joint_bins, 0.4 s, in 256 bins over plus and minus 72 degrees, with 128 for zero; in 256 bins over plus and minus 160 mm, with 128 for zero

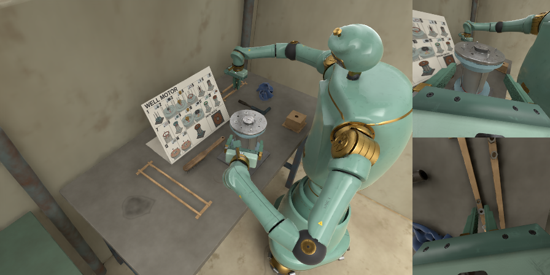R joints 75 60 -74 65 -128 95 -89, 533 -505 23, 0 0 -100, 90 -44 0, 15. L joints 36 58 -36 116 153 -61 122, 407 119 199, -3 -99 -14, -100 3 0, 108. Torso joints 279. Base. Camera 374 871 952, 18 -69 -70, -97 -24 -1

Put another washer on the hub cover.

132 133 127 138 126 135 130 29 128 128 128 128 128 128 128 251 128 128 128 128
